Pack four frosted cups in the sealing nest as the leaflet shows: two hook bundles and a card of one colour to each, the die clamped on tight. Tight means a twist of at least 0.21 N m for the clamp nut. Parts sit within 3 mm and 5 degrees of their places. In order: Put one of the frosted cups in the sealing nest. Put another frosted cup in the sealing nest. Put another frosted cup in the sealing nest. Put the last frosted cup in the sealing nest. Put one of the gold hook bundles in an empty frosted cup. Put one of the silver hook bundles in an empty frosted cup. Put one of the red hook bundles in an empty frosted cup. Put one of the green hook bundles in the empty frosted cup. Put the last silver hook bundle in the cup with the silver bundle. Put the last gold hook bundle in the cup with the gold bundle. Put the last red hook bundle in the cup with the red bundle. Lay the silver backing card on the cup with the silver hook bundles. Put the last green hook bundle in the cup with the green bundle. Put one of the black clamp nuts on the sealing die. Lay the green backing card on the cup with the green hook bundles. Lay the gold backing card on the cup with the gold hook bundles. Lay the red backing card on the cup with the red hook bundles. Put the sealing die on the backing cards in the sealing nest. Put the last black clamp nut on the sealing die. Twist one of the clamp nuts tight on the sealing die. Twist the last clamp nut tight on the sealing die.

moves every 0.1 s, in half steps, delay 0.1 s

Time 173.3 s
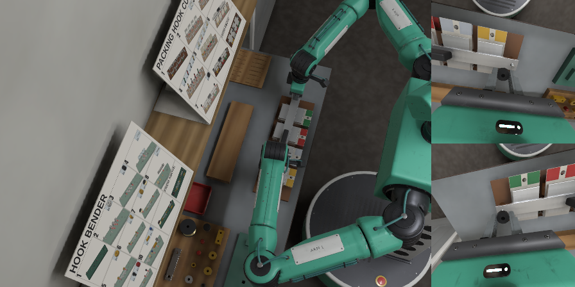C566 R559922488500600500468500405026e625855552 L528920403500600501468500405025e516859310

L500510487
L500506496
hold
hold
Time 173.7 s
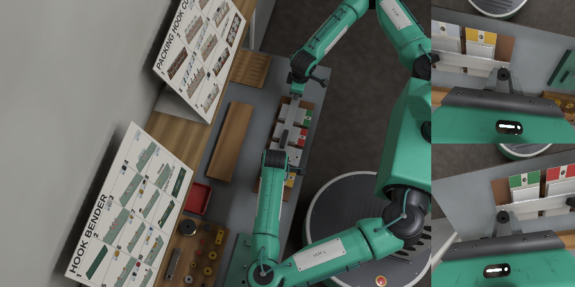C566 R559922488500600500468500405026e625855552 L528922398500600500468500405025e517860306

hold
hold
L503498499
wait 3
R500506500 L501504498
R500512500 L501510498
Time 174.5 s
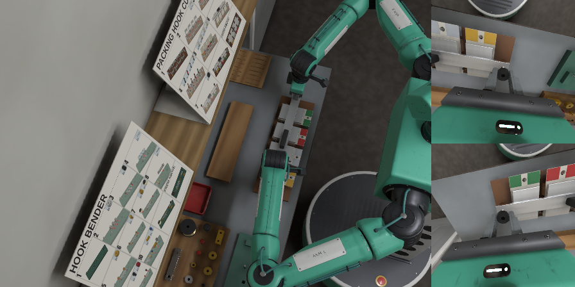C566 R559922488500600500468500405026e625855552 L528922398500600500468500405025e517860306

R503510499 L501512498
R503508499 L501508498
L503504499
hold
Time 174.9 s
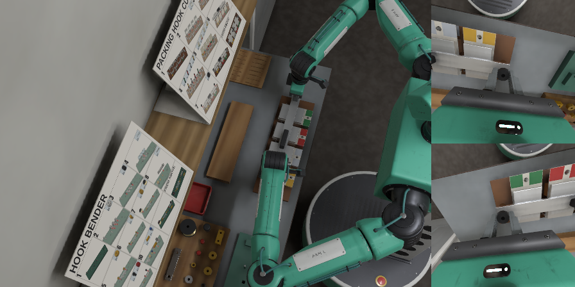C566 R559925488500600500468500405026e625856551 L528925398500600500468500405025e517861306

hold
L501498498
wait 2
R503506499 L501508498
R503514499 L501514498
L501510498
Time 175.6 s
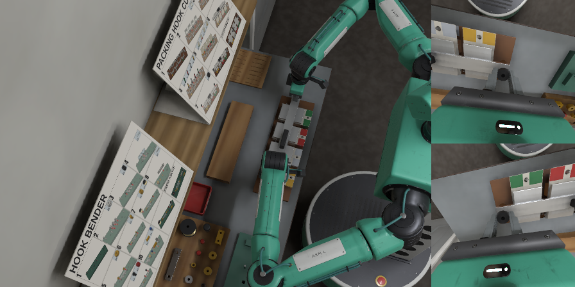C566 R559925488500600500468500405026e625856551 L528926398500600500468500405025e517862306

hold
hold
R503500499500538500500 L499500497500526500500
R503500499500578500500e499506497 L499500497500552500500
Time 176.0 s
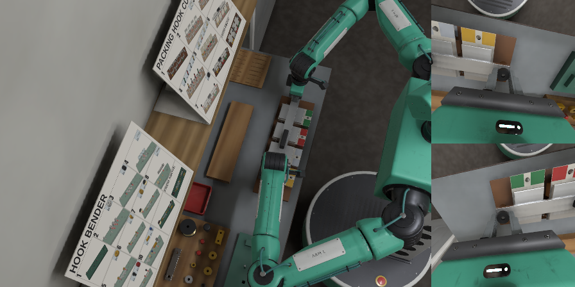C566 R559927488500600500468500405026e625857551 L528927398500600500468500405025e518863306

R501500498500592500500 L499500497500562500500
R501500498500592500500 L500502496500564500500
R501500498500592500500e497510497 L502502496500562500500
R501500498500592500500 L501502498500562500500
